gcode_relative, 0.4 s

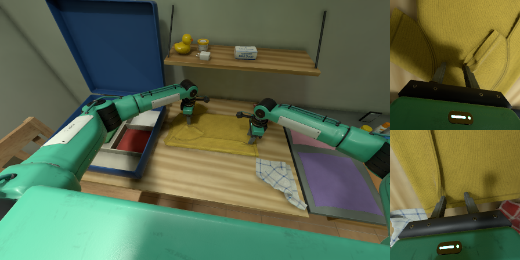R 608 -210 26, 0 0 -100, 100 0 0, 45. L 692 128 26, -1 0 -100, -100 0 1, 45. Base. Head 9 52. Camera 131 11 650, 61 9 -79, 15 -99 0

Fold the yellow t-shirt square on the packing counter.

T1 G91 G1 X22.1 Y-0.6 Z3.4
T2 G91 G1 X15.6 Y-0.6 Z3.9
